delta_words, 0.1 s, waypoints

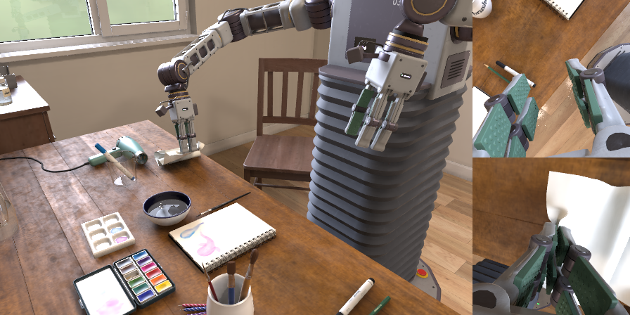R -160 456 1009, 16 94 -29, -45 33 83, 2. L 235 246 595, -26 97 -1, -4 0 100, 45. Camera 535, -1 44 90, 100 2 0

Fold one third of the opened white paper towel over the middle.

R left 20 away 30 tipnear 9 cw 1 tipright 5 close 2 L right 0 tipleft 1
